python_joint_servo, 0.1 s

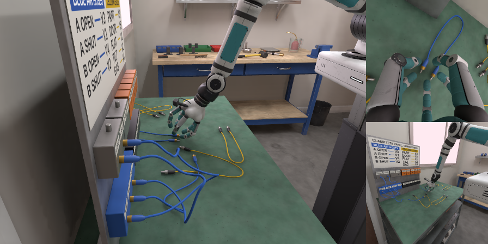R joints 4 56 104 7 -15 104, 684 -55 61, 55 -7 -83, -38 -91 -17, 50, tips 0 -33 146, 31 -10 146, 19 26 147, -19 27 147, -31 -10 147. Torso joints 849. Base. Camera 662 797 520, 0 -90 -45, -100 -1 1
arm.servo_j([0.078, 0.984, 1.821, 0.114, -0.257, 1.816])
arm.gripper.move(0.050)
arm.move_thumb(0.000, -0.033, 0.146)
arm.move_index(0.031, -0.010, 0.146)
arm.move_middle(0.019, 0.026, 0.147)
arm.move_ring(-0.019, 0.027, 0.147)
arm.move_little(-0.031, -0.010, 0.147)
torso.move(0.849)
base.move(0.000, 0.000, 0.000)

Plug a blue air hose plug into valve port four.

arm.servo_j([0.084, 1.057, 1.718, 0.070, -0.230, 1.839])
arm.gripper.move(0.049)
arm.move_index(0.031, -0.011, 0.146)
arm.move_ring(-0.019, 0.026, 0.147)
arm.move_little(-0.031, -0.011, 0.147)
